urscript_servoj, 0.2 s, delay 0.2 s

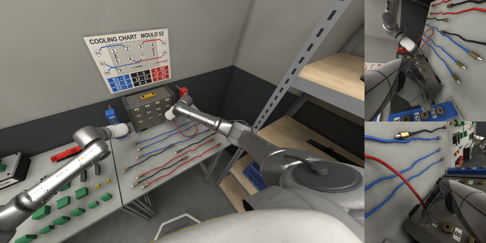R joints 43 31 -44 82 53 -55 -77, 769 -156 78, 67 -14 -73, -17 93 -34, 0, tips 18 41 121, 19 62 123, 7 48 68, -11 47 60. L joints 31 46 -48 114 31 -48 -26, 658 156 147, 63 12 -77, -19 98 0, 12, tips 16 -31 122, 18 -71 124, 7 -47 80, -11 -43 71. Torso joints 873. Base. Camera 129 -26 712, 65 -22 -73, -32 -95 0
servoj([0.7431, 0.5395, -0.7679, 1.4259, 0.9218, -0.9626, -1.3519]) # right
rq_move(255) # right
set_thumb([0.018, 0.041, 0.121]) # right
set_index([0.019, 0.062, 0.123]) # right
set_middle([0.007, 0.048, 0.068]) # right
set_ring([-0.011, 0.047, 0.060]) # right
servoj([0.5383, 0.7953, -0.8335, 1.9902, 0.5440, -0.8296, -0.4514]) # left
rq_move(226) # left
set_thumb([0.016, -0.031, 0.122]) # left
set_index([0.018, -0.071, 0.124]) # left
set_middle([0.007, -0.047, 0.080]) # left
set_ring([-0.011, -0.043, 0.071]) # left
set_torso([0.873])
set_base([0.000, 0.000, 0.0000])

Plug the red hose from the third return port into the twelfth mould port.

servoj([0.7671, 0.5233, -0.7707, 1.3785, 0.9377, -0.9507, -1.3756]) # right
set_thumb([0.021, 0.064, 0.110]) # right
set_index([0.024, 0.040, 0.110]) # right
servoj([0.5397, 0.7949, -0.8342, 1.9857, 0.5472, -0.8268, -0.4536]) # left
rq_move(227) # left
set_thumb([0.017, -0.031, 0.123]) # left
set_base([0.000, 0.000, -0.0001])
